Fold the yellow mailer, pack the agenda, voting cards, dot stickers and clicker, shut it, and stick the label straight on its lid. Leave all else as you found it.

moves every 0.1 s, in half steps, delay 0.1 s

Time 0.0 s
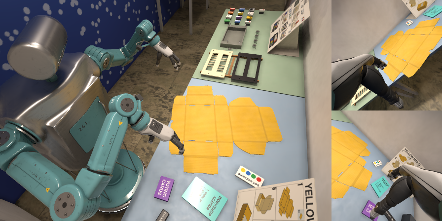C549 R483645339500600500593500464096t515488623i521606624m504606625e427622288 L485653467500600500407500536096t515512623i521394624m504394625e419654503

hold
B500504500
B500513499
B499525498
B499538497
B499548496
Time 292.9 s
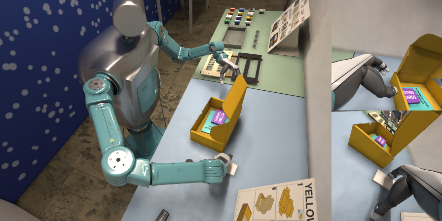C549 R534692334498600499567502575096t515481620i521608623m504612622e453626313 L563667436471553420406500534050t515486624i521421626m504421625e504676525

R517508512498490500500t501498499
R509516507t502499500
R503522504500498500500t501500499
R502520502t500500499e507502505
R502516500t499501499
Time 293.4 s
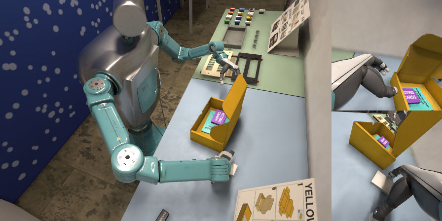C549 R536695336498600497562503579096t516479619i521612621m504614621e456628315 L563667436471553420406500534050t515486624i521421626m504421625e504676525

Rt499501500
hold
hold
R495500495
R489500489
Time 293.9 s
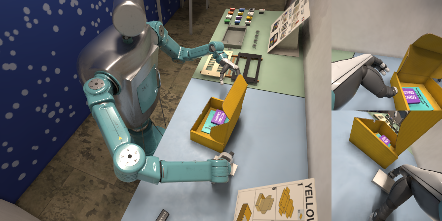C549 R536697336498600497562503579096t515480618i521612621m504614621e457628316 L563667436471553420406500534050t515486624i521421626m504421625e504676525

R484500482
R482500480
R481500477
R479500477
R479500475
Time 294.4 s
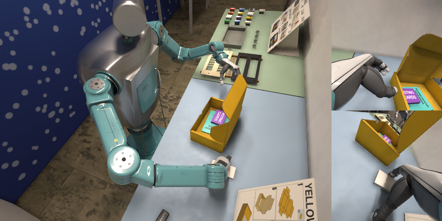C549 R531697331498600497562503579096t515480618i521612621m504614621e452628313 L563667436471553420406500534050t515486624i521421626m504421625e504676525

R479500475
R479500475
R479500475
R481500475
R481500475
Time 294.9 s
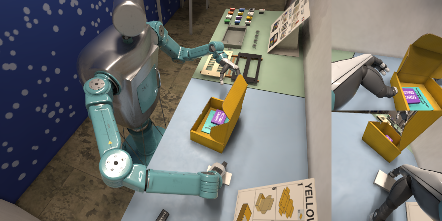C549 R526697325498600497562503579096t515480618i521612621m504614621e448628312 L563667436471553420406500534050t515486624i521421626m504421625e504676525

R481498475
R481498475
R484500480
R490500487
R497494496
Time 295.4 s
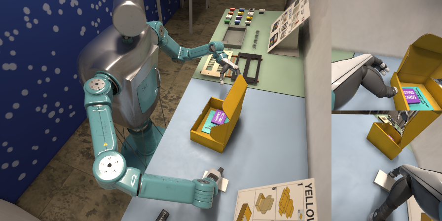C549 R521697319498600497562503579096t515480618i521613621m504614621e443628310 L563667436471553420406500534050t515486624i521421626m504421625e504676525

R502486502e500486498
R505482507500506500500
R505482507500514500500
R505488507500522500500
R505492505500530498500
